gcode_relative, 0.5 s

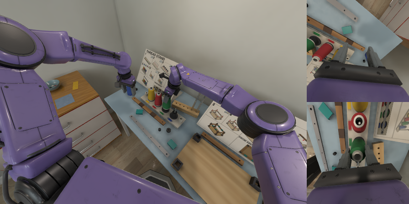R 573 80 950, 4 16 -99, 97 -26 0, 42. L 521 320 981, 0 0 -100, 9 100 0, 58. Base. Camera 124 25 1442, 61 21 -77, 32 -95 0

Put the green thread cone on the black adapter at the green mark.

T1 G91 G1 X-0.1 Y0.5 Z-28.1 A0.0 B0.0 C0.0 S58.2
